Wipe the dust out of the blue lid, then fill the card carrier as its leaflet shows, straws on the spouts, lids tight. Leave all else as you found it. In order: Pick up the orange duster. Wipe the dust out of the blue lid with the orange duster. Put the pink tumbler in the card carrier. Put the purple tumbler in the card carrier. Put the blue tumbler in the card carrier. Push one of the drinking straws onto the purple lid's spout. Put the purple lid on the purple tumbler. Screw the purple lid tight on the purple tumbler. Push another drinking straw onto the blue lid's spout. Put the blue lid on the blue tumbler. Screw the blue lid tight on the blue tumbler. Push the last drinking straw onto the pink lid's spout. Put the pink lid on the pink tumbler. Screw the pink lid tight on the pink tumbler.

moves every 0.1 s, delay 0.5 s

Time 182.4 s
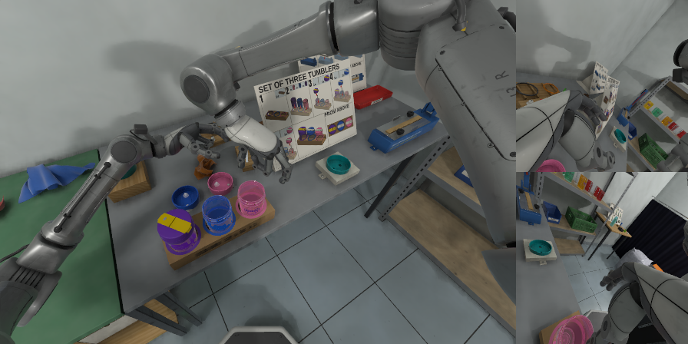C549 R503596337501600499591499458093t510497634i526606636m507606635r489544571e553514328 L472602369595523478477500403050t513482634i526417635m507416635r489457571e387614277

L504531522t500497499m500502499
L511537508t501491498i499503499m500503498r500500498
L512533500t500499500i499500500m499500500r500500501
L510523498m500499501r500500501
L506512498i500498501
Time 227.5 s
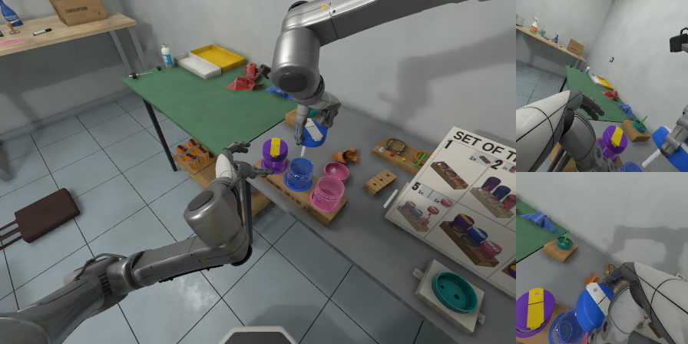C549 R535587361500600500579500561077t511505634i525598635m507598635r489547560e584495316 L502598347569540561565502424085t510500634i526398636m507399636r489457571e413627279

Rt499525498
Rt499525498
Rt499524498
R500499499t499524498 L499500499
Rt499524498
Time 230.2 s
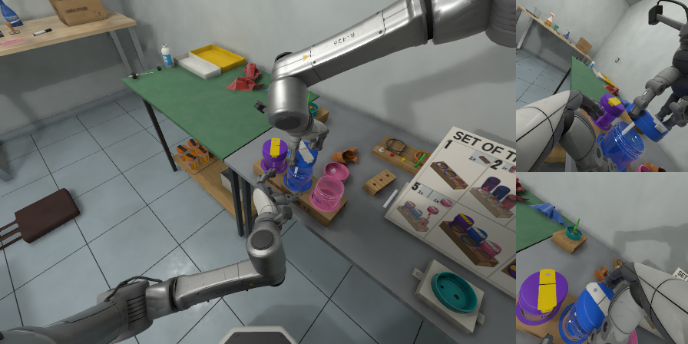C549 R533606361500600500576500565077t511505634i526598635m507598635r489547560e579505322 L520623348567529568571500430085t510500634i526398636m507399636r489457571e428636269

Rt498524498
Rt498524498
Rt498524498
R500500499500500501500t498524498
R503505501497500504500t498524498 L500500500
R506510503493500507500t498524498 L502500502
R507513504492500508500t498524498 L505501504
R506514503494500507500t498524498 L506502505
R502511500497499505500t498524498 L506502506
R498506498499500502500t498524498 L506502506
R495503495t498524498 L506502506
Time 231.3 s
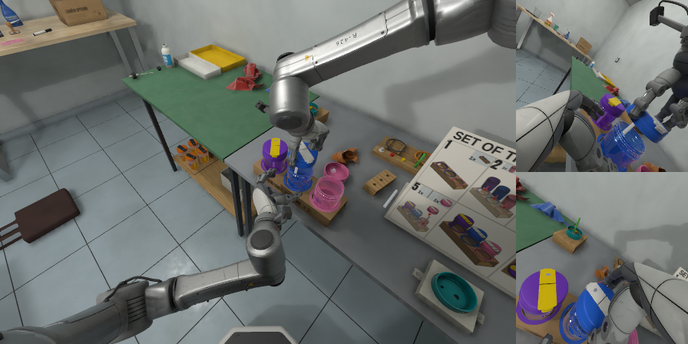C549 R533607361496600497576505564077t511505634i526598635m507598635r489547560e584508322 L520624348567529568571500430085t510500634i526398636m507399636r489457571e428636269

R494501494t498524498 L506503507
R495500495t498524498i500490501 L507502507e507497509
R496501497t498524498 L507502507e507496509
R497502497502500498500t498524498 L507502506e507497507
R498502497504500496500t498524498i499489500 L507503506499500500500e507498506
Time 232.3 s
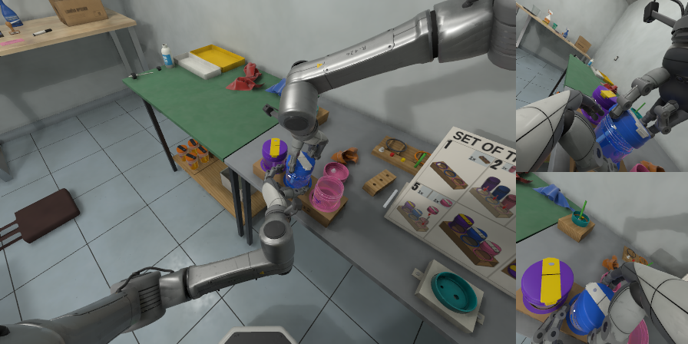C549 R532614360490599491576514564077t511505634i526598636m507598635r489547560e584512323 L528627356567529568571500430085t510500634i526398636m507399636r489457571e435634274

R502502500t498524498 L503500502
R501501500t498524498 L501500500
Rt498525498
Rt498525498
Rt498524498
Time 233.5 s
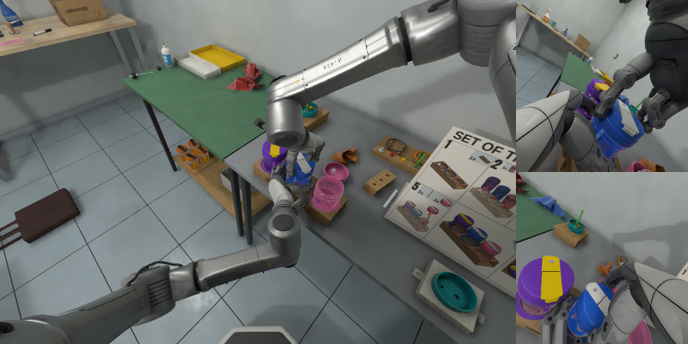C549 R533616360501600500576499565077t511505634i526598635m507598635r489547560e577512326 L532629360567530568571500430084t510500634i526399636m507399636r489457571e439633277

Rt498525498 Lt500498500i500504500m500500499
Rt498525498 Lt500498500i500505500
Rt498525498 Lt500497500i500499500m500499500
Rt499525498
Rt499525498 Lt500490500i499506500m500506500r500500499
Rt499524498 Lt501478498i499514499m500513498r500500497
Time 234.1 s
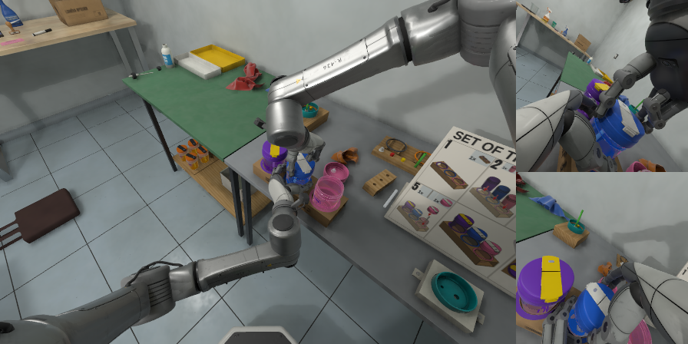C549 R533616360501600500576499565077t511505634i526598635m507598635r489547560e577512326 L532629360567530568571500430072t511494634i526406636m507406635r489457571e439633277

Rt499524498i498490500 Lt502466495i499520498m499518496
Rt499525498 Lt502467495r500500497
Rt499525498 Lt502464494i499521498m499519496r500500497
Rt499525498 Lt502465494r500500497
Rt499525498 Lt502465494r500500497
Rt499525498 Lt502465494r500499497
R500500499500502500500t498523499i499490501m500488500 Lt502464494i498520498m500518497r500499497
R500500499500512500500t498521499i499491501m500489500 Lt502464494r500499497
R499500499501525500500t498519500i499492501m500490500e485510506 Lt502464494r500499497
R499501500501538500500t498518499i499493500 Lt502464494
R499501500500547500500t498518499m500491499 Lt502464494m499518496r500499499
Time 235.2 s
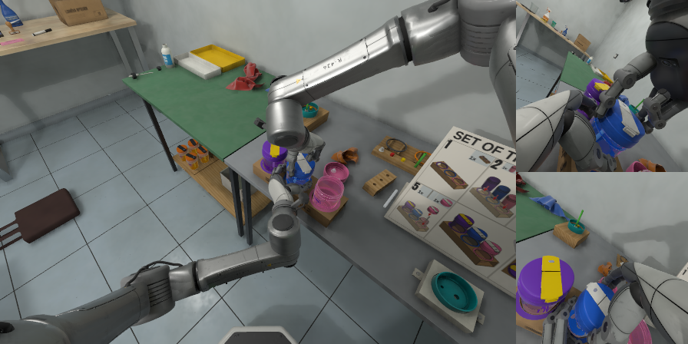C549 R533616360501600500576499565077t511505634i526598635m507598635r489547560e577512325 L532629360567530568571500429067t512492634i526409635m507409635r489456565e439633277

R500501499500550500500t498517499i499494500 Lt502464494r500499499
R500501499501551499500t498517500 Lt502464494
R500501499501551499500t498517500m500492500 Lt502464494
R500501499501551500500t498517500 Lt502464494
R500501499501552500500t498517500e504524503 Lt502464494
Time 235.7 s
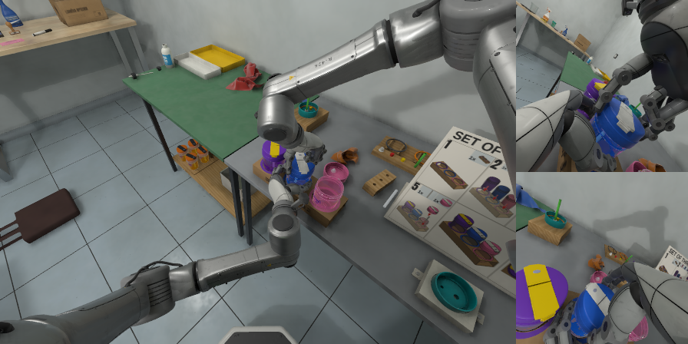C549 R533617360501600500596499529077t511505634i526598636m507598636r489547560e571518328 L532629360567530568571500429067t512492634i526409635m507409635r489455561e439633277

R501501499500552500500t498517500 Lt502464494
R501501499500551500500t498516500 Lt502464494
R501501499501551500500t498516500 Lt502464494
R501501499501551500500t498516500 Lt502464494
R501501499501552501500t498517500i499495501 Lt502464494
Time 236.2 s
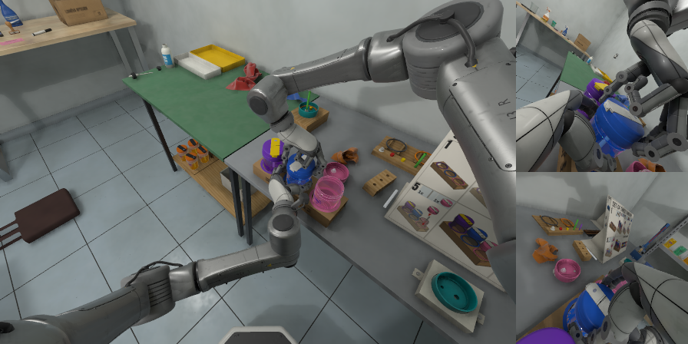C549 R533617360502600500581499441077t511504634i526598635m507598636r489547560e570530330 L532629360568530568571499429067t512492634i526409635m507409635r489454560e439633276

R501501499501552501500t498517500e538507490 Lt502464494
R501501499501552500500t498516500 Lt501463494
R501501499501551500500t498516499i499494500 Lt501463494
R501501499501550501500t498516499 Lt501463494
R501501499501544501500t498516499 Lt501463494
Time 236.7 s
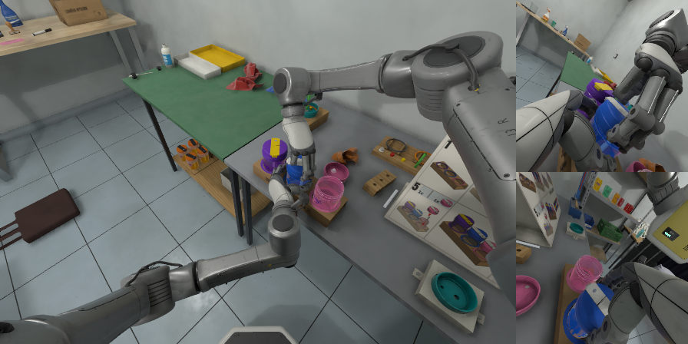C549 R532617360503600500511499401077t511504634i526598635m507598636r489547560e579537330 L532629360568529568571500429067t512492634i526409635m507409635r489454560e439633276

R501501498501535501500t498516500 Lt501463494
R500500498501520501500t498516500 Lt501463494
Rt498516500 Lt501463494
Rt498516500 Lt501464494
Rt498516500 L499499500t501464494i499519498
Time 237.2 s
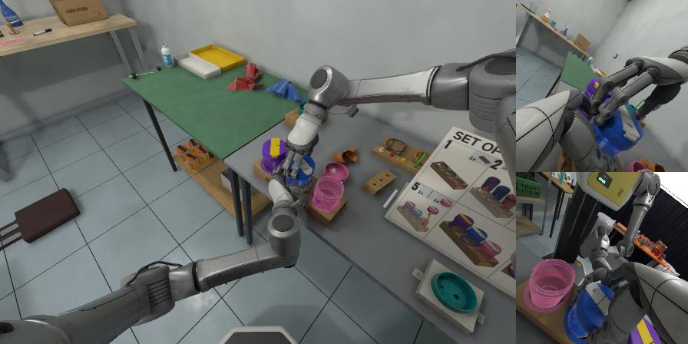C549 R532617360502600499428501430077t511505634i526598636m507598636r489547560e600538322 L532629360568529568571500429067t512493634i526409635m507410635r489454560e439633277

Rt499512500i499496501m500494500 Lt501463494
Rt499504500i500499500m500498500 Lt501463494
R500500499500500501500t500499500i500501500m500501500 Lt501463494
Lt501463494
Ri500501500m500501500 Lt501463494
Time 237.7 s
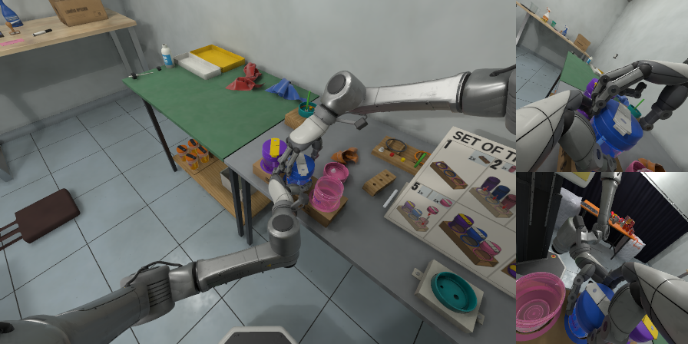C549 R532617360501600499410501457077t511504634i526598635m507598636r489547560e608537318 L532629360568529568571500429067t511493634i526410635m507410635r489454560e439633276

R499500498t500499500i500501500m500501500 Lt501463494
R499499498t500498500i500503500m500503500 Lt501463494
R499492499t499493500i500507500m500507500r500499503 Lt501463494
R499485499i500505500m500505500r500497506 Lt501463494
R499481499t499497500m500503500r500497507 Lt501463494
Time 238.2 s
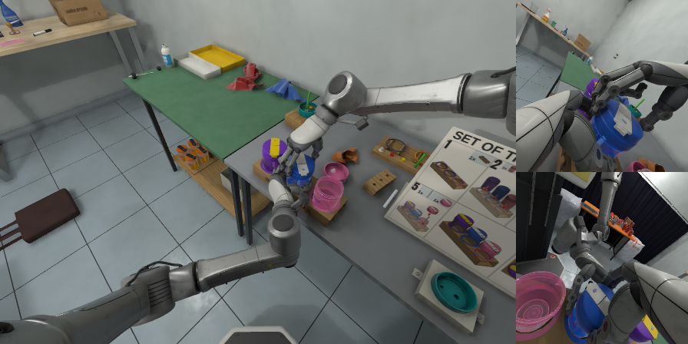C549 R533618360500600499410499456081t511502634i526599636m507599636r489547560e608537317 L532629360567529568571500430067t511493634i526410635m507410635r489454560e439633276

R498482499501498500500r500498507 Lt501463494
R498488499500487500500r500499505 Lt501463494
R499496498500475500500 Lt501463494
R499499499500463500500r500500502 Lt501463494
R499499500500454499500 Lt501463494
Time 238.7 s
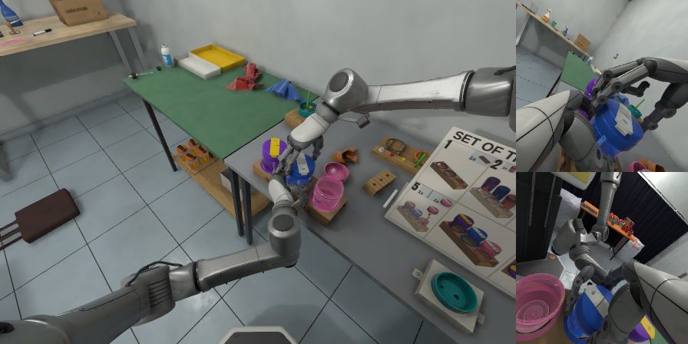C549 R533614360500600499410500457094t510496634i526606636m507605636r489545564e609535317 L532629360567529568571500430067t511493634i526410635m507410635r489454560e439633276

R498499499500450499500e451502522 Lt501463494
R497499499500449499500 Lt501463494
R498499498500449499500 Lt501463494
R498499498500449498500 Lt501463494
R499499498500449498500 Lt501463494
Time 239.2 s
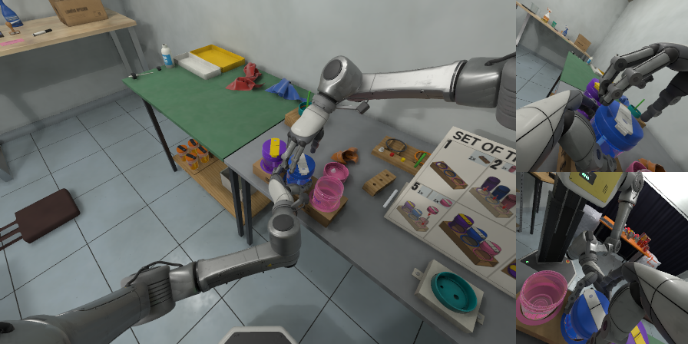C549 R533610360499600500435499424093t510496634i526606636m507605636r489543571e598536323 L532629360567530568571500430067t511493634i526410635m507410635r489454560e439633276

R499498499501449499500e467485506 Lt501463494
R499499499501449499500 Lt501463494
R499499499501449499500 Lt501463494
R499499499500449498500 Lt501463494
R499498499500449499500 Lt501463494
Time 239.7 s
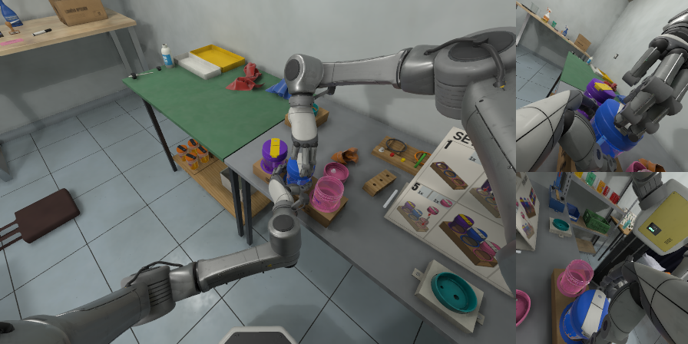C549 R533611360499600500521500402093t510496634i526606636m507605636r489543571e579533329 L532629360567529568571500430067t511493634i526410635m507410635r489454560e439633276

R499498498500449499500 Lt502463494
R500498498501449499500 Lt502463494
R500499499501449500500e508478493 Lt502463494
R500499499500451500500 Lt502463494
R500498499500458500500 Lt502463494
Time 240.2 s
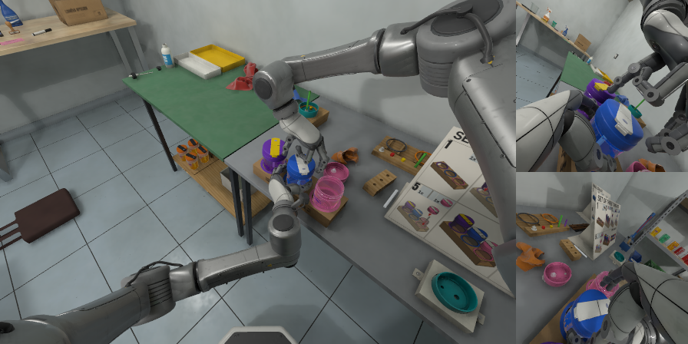C549 R533610360500600500591500458093t510496634i526606636m507605636r489543571e572522329 L532629360567529568571500430067t511493634i526410635m507410635r489454560e439633276

R500500498501468500500 Lt502463494
R499506499501482500500 Lt502463494
R499513499 Lt502463494
R499517499 Lt502463494
R499516499500500500500 Lt502463494
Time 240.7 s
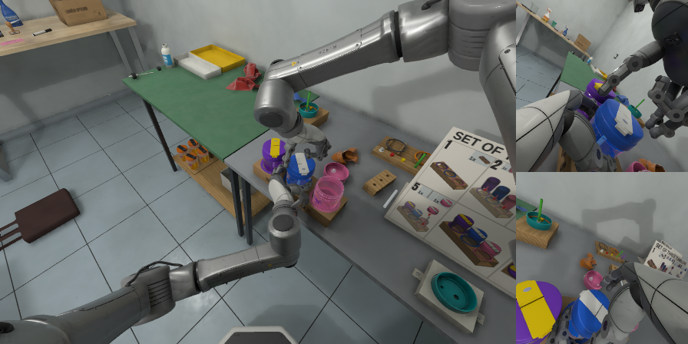C549 R533611360500600500592500539093t510496634i526606636m507605636r489543571e576513326 L532629360567529568571500430067t511493634i526410635m507410635r489454560e439633277

R500510498 Lt502463494
Lt502463494
Lt502463494
Lt502463494
Rt500502500i500499500m500499500 Lt502463494
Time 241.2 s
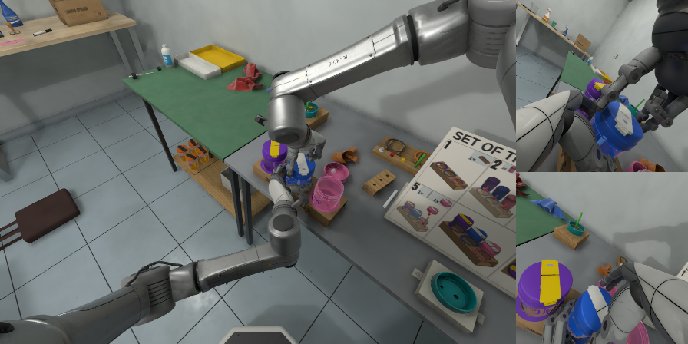C549 R533616360500600500576500565093t510496634i526606636m507605636r489543571e579514326 L532629360567529568571500430067t511493634i526410635m507410635r489454560e439633276

Rt501505500i500496500m500496500 Lt502463494
Ri500496500 Lt502463494
Rt501504500i500496500m500495500 Lt502463494
Rt501505500i500496500m500495500 Lt502463494
Rt501505500i500496500m500495500 Lt502463494
Rt500501500i500496500m500495500 Lt502463494
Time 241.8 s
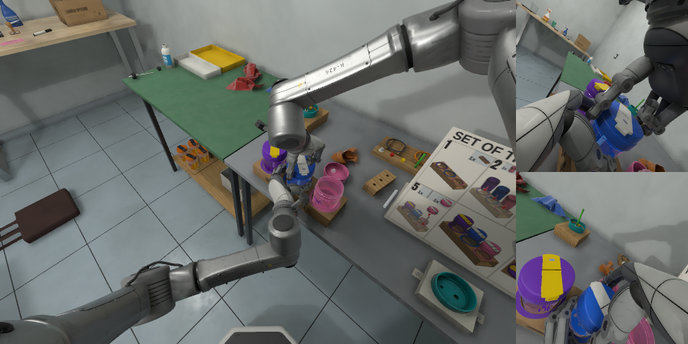C549 R533618360500600500576500565092t510497634i526605636m507605636r489543571e579515326 L532629360567529568571500430067t511493634i526410635m507410635r489454560e439633276

Rt500506500i500498500m500497499 Lt502463494
Rt501521500i499492501m500491499r500500497 Lt502463494
Rt502535497i499486500m500486498 Lt502463494
Rt502537496i499483500m500483498r500500497 Lt502463494
Rt502537495i499481499m499481497r500500497 Lt502463494
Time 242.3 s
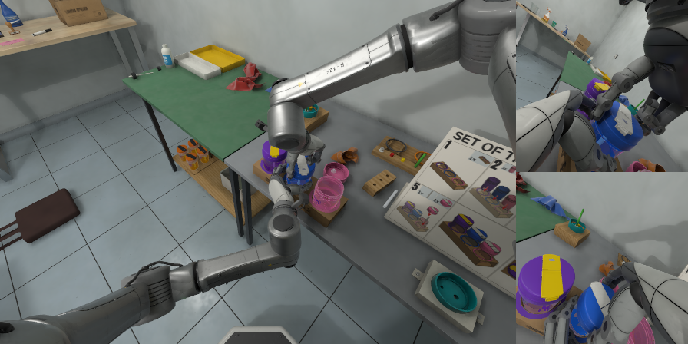C549 R533618360500600500576500565079t511503634i526599636m507599636r489543571e579515326 L532629360567529568571500430067t511493634i526410635m507410635r489454560e439633276

Rt502536495r500500497 Lt502463494
Rt502537495r500500497 Lt502463494
Rt502537495m500482498r500500497 Lt502463494
R499499499500503500500t502537495i498482500r500501497 Lt502463494
R499499499500514500500t502537495r500501497 Lt502463494
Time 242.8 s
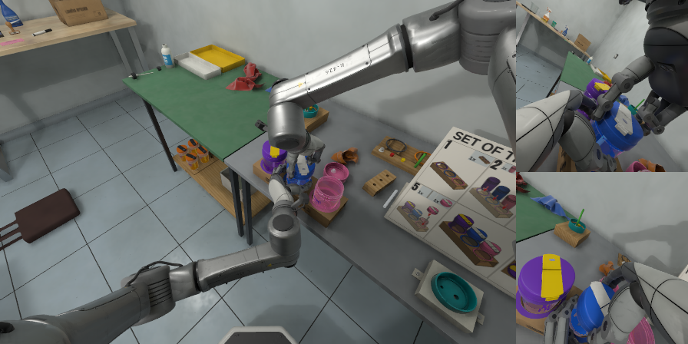C549 R533618360500600500576500565076t511506634i526598636m507598635r489543569e579515326 L532629360567529568571499430067t511493634i526409635m507410635r489454560e439633276

R499499500500527500500t502537495 Lt502463494
R499500500500540499500t502537495r500501498 Lt502463494
R500500500500550499500t502537495 Lt502463494
R499500499500555500500t502537495r500501499e483525508 Lt502463494
R500501499500556500500t502537495r499502499 Lt502463494
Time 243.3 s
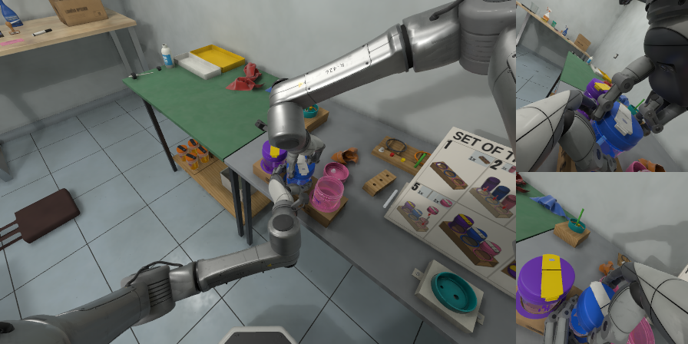C549 R533618360499600500578500562076t511506634i526598636m507598635r489544563e578516326 L532629360567529568571499430067t511493634i526409635m507410635r489454560e439633277

R500500499500555500500t502537495 Lt502463494
R500500499500555500500t502537495 Lt502463494
R501501499500555500500t502537495 Lt502463494
R501501498500555500500t502537495 Lt502463494
R501501498500555500500t502537495 Lt502463494
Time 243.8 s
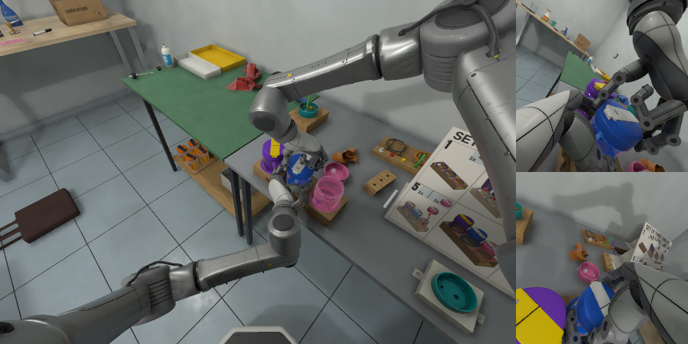C549 R533618360500600500600500496076t511506634i526598636m507597635r489545561e572524329 L532629360568529568571499429067t511493634i526409635m507410635r489454560e439633276

R500501498499555500500t502537495 Lt502463495i498519498
R500501499499556501500t502537495e533514493 Lt502463495
R501501499500554501500t502537495 Lt502463494
R501501498500547501500t502537495 Lt502463494
R500501498500538501500t502537495 Lt502463494
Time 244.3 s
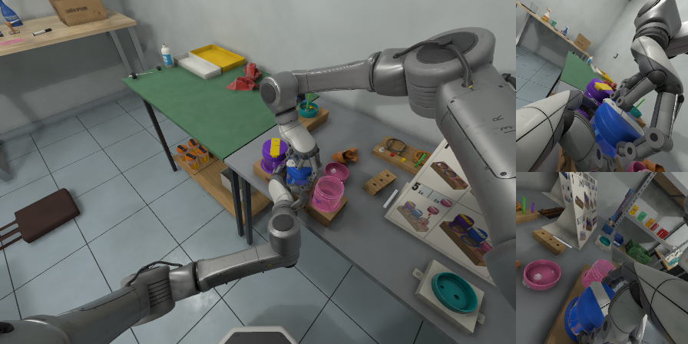C549 R533619360501600501542501409076t511506634i526597636m507597635r488547560e577539330 L532629360568530568571499429067t511493634i526410635m507410635r489454560e439633276

R499501498499528501500t502537495 Lt502463494
R499500498499522501500t502537495 Lt502463494
R499500499500522501500t502537495 Lt502463494
R499500499500525501500t503537495 Lt502463494
R500500498500524501500t503537495 Lt502464495
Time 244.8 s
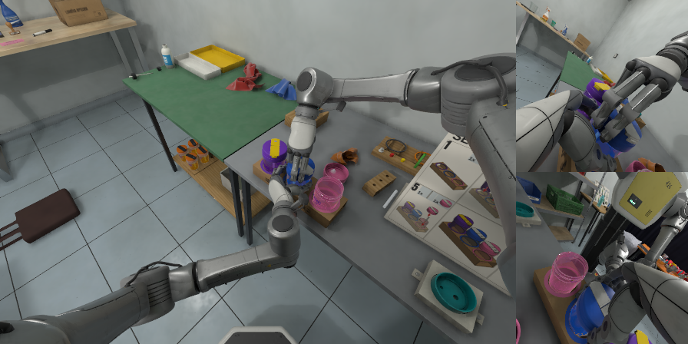C549 R533619360501600500454501411076t511505634i527597636m508597635r488547560e595543325 L532630360568530567570500429067t511493634i526410636m507410635r489454560e438633277

R500500498500520500500t503537495 Lt502464494
R501500499500513500500t503536495 Lt502465494
Rt503536495i495481499 Lt502465494
Rt504536495 Lt502465495
Rt504536495 Lt502465495
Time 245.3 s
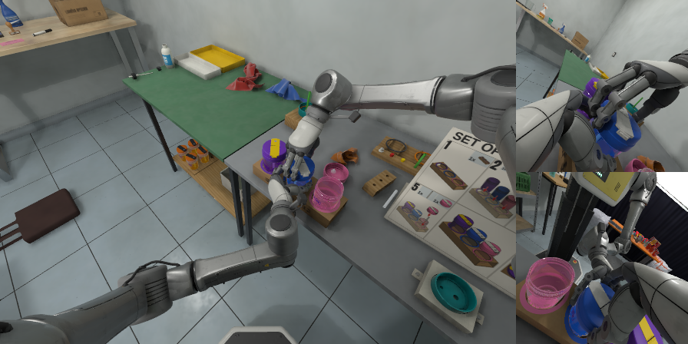C549 R532619360500600500427500432076t511505634i529597636m509597635r488547560e602543321 L532630360570530565569499427067t512492634i527409636m508409636r489454560e437633277

Rt503527498i496486500m498485499 Lt501473497i498513498m499513497
R501500500500502500500t501509500i499495500m499495500 Lt500491500i499504500m500505499
R501500500500500500500t500499500i500501500m500501500 Lt500501500i500499500m500499500
hold
Rt500499500 Li500499500m500499500
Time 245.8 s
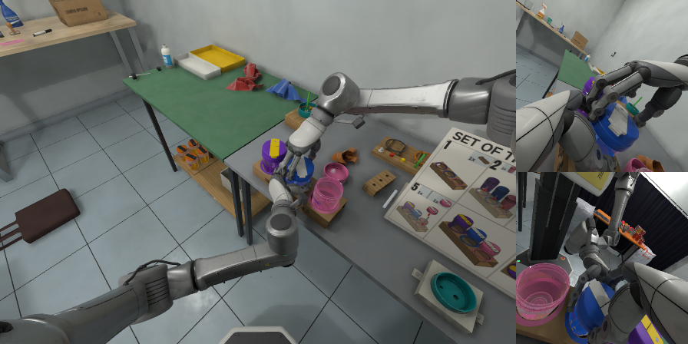C549 R532619360500600500417500443076t511506634i528598635m509598635r488547560e606542319 L532629360570530565568500427065t512491634i527411636m508410636r489454560e437633277

Rt500499500i500500501m500499500 Lt500499500i500499500m500499500
R499499499t500497500i500502500m500502500 L498499498t500501500i500497500m500497500
R499495499t499492500i499506500m500506500r500498503 L496498496t499504500i500493500m500493500r500501503
R499489499t499492500i498508500m499508501r501497507 L492496492t499507500i499490499m499491499r500501506
R498480498t499495500i497505500m498505500r501497507 L487493486t499505500r500501507
